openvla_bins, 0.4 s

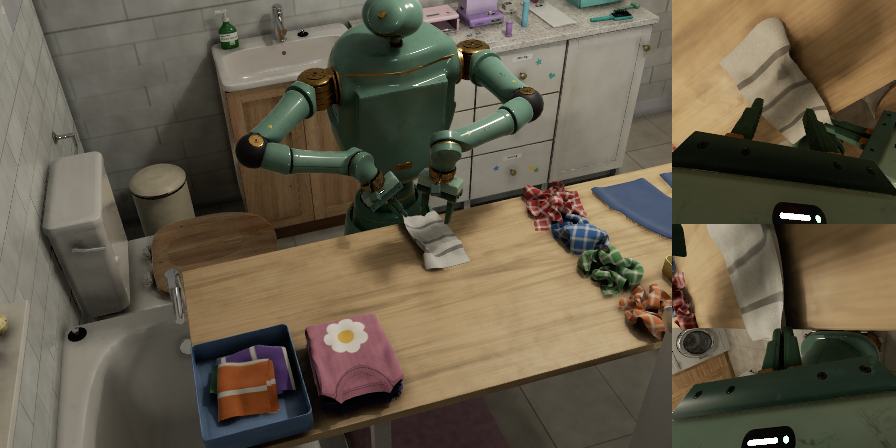R 190 -28 1989, 63 66 41, -76 64 14, 3. L 268 -25 1858, -3 80 60, -86 -33 40, 56. Base. Camera 1243, -7 -78 -62

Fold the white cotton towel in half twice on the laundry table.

128 128 128 128 128 128 9 137 118 136 134 165 170 131 128 128 128
